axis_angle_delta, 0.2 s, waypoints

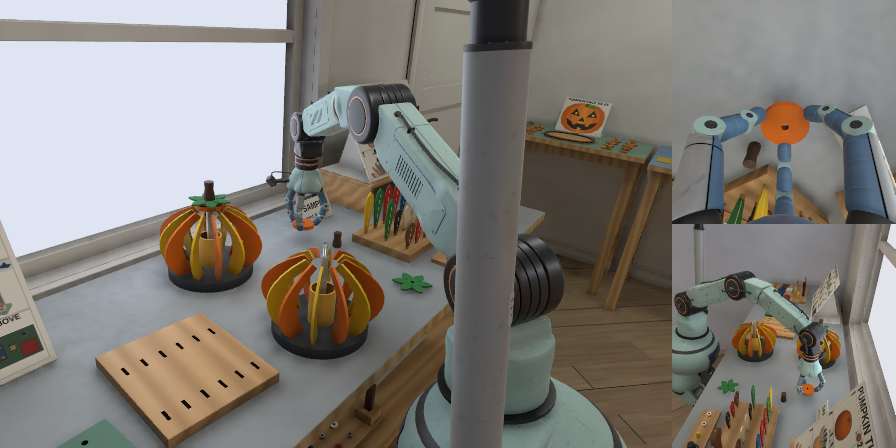R 572 -300 54, 0 0 -100, 43 -90 0, 49, tips 0 -32 146, 30 17 146, -28 17 146. Base. Camera -176 614 564, 53 -75 -40, -80 -60 8

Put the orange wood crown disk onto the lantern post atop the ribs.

position: -3.5 3.6 2.8; rotation: 0.48 0.25 -0.84 1.9; gripper: 3.5; thumb: 0.0 1.3 -0.4; index: -1.6 -0.8 -0.5; middle: 1.6 -1.0 -0.6
